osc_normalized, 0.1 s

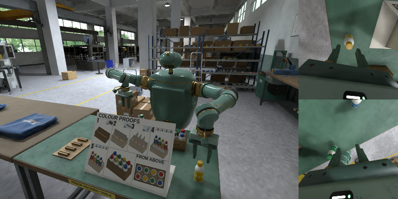R 369 -239 1020, 0 0 -100, -11 -99 0, 45. L 611 390 974, -1 -1 -100, 2 -100 1, 48. Base. Camera 1215 504 1432, -80 -51 -31, -53 85 -1

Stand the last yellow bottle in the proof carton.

[0.000, 0.000, 0.000, 0.000, 0.000, 0.000, 0.19, -0.001, -0.001, -0.041, 0.008, 0.008, -0.001, 0.21, 0.000, 0.000, 0.000]
